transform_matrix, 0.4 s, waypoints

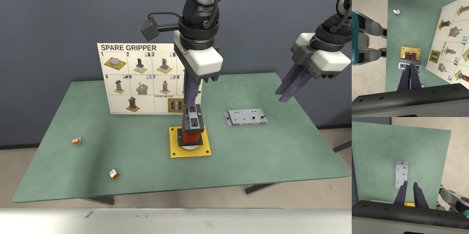R 482 -350 1012, 0 0 -100, -100 0 0, 22. L 417 -37 1052, 0 1 -100, 94 33 0, 4. Base. Head 0 54. Camera 143 0 1359, 58 0 -81, 0 -100 0
right matrix: 0.002 -1.000 -0.001 0.482 -1.000 -0.002 -0.002 -0.350 0.002 0.001 -1.000 1.012; gripper: 0.022
left matrix: -0.330 0.944 -0.003 0.417 0.944 0.330 0.008 -0.037 0.008 0.000 -1.000 1.052; gripper: 0.004
base: 0.000 0.000 0.000
head: 0.001 0.949

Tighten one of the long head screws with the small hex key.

right matrix: 0.002 -1.000 -0.002 0.482 -1.000 -0.002 -0.002 -0.350 0.002 0.002 -1.000 1.011
left matrix: 0.517 0.856 0.001 0.414 0.856 -0.517 0.004 -0.037 0.004 -0.001 -1.000 1.051; gripper: 0.000
head: 0.002 0.947
